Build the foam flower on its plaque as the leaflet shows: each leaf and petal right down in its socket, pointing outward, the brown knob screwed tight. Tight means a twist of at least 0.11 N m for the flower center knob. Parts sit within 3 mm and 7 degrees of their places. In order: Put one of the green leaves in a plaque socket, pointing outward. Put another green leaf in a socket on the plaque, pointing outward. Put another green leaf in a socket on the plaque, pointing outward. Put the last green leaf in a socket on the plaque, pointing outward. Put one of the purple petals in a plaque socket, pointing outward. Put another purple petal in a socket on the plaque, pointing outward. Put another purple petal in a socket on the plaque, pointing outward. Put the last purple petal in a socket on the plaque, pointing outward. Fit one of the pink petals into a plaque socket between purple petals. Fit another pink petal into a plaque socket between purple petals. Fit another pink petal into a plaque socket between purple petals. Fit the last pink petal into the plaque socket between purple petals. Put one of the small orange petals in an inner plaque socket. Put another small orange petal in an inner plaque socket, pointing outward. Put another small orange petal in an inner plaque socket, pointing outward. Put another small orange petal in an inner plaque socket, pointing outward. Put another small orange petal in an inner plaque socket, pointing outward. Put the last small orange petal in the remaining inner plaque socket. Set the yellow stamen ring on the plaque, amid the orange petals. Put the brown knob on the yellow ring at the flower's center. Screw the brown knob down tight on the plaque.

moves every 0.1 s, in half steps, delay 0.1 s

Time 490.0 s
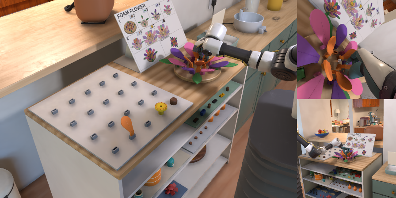C537 R563679574527594521448496585003t516535625i516560625m507545563r490543556l478542551e623641490

R504508500
R502506500498498502500
R500506498
R500504498
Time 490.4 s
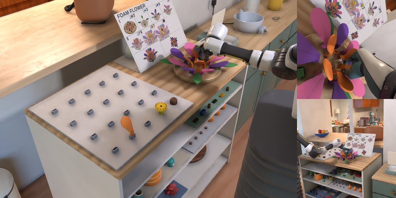C537 R564681575525595519447497585003t516535625i516560625m507545563r490543556l478542551e624641490

hold
hold
hold
R500498494
R501496492t500513495i502486495
